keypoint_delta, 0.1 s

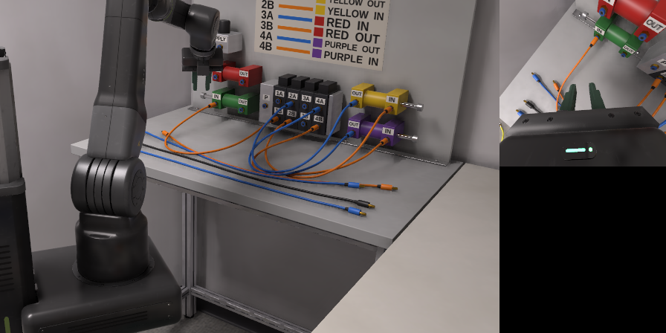R -123 406 1693, -6 86 50, 99 -1 14, 24. Base. Camera 565, 1 36 93, 100 -4 0

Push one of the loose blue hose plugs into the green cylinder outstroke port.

R460500508480499487477500501 B500500500
